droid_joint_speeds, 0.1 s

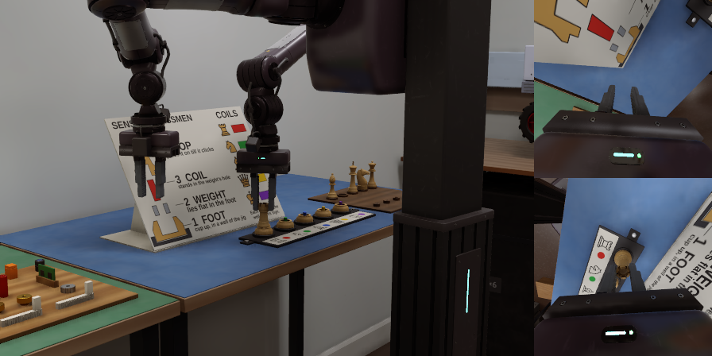R joints 83 -4 -115 98 -67 -10 64, 304 73 70, 0 0 -100, 79 61 0, 22. L joints 98 75 -120 120 -69 -9 72, 360 328 126, 0 -1 -100, -87 -50 0, 28. Torso joints 814. Base. Camera -912 1190 429, 72 -67 -18, -68 -73 0

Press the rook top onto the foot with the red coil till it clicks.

[-0.04, -0.01, -0.04, -0.05, 0.03, -0.02, -0.04, 1.00, 0.00, -0.01, 0.00, -0.01, 0.00, 0.01, 0.00, 0.74, 0.000, 0.000, 0.000, 0.00]
